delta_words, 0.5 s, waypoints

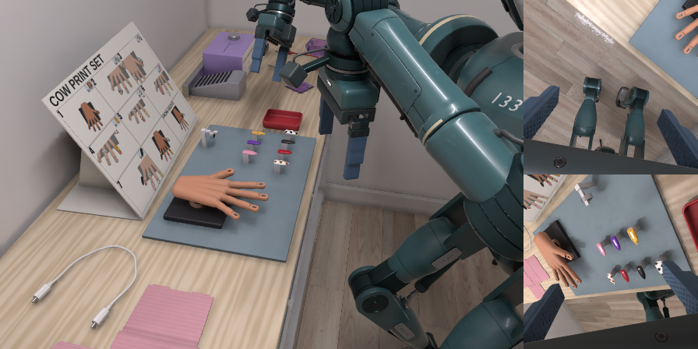R 18 477 1042, -21 85 -49, 44 53 72, 110. L 118 389 589, 0 100 0, -19 0 98, 110. Base. Camera 666, 1 60 80, 100 -1 0

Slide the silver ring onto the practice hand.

R left 43 up 12 near 120 tipaway 25 ccw 12 tipleft 9 L right 0 tipaway 0 B500500500
